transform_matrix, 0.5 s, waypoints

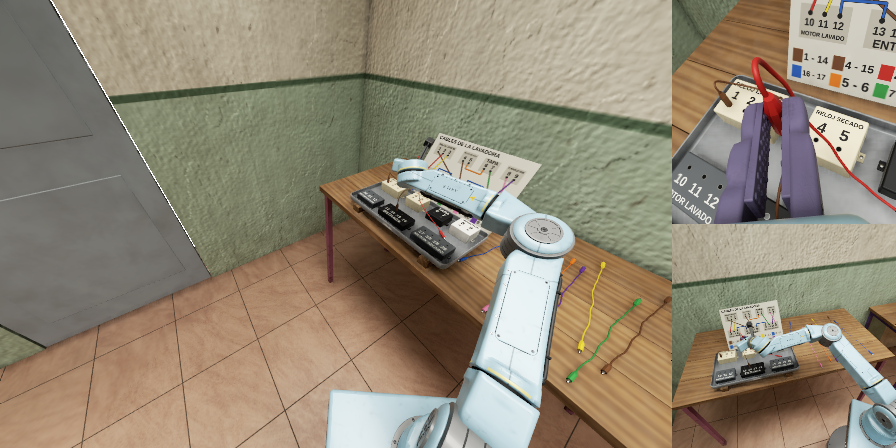R 810 -63 252, 90 -34 -27, -35 -94 0, 9. Base. Camera 25 190 621, 76 5 -65, 6 -100 0
matrix: 0.256 -0.350 0.901 0.810 -0.096 -0.937 -0.337 -0.063 0.962 0.000 -0.274 0.252; gripper: 0.009
base: 0.000 0.000 0.000

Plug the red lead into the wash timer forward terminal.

matrix: 0.262 -0.259 0.930 0.934 -0.071 -0.966 -0.250 -0.026 0.963 -0.001 -0.271 0.168; gripper: 0.000
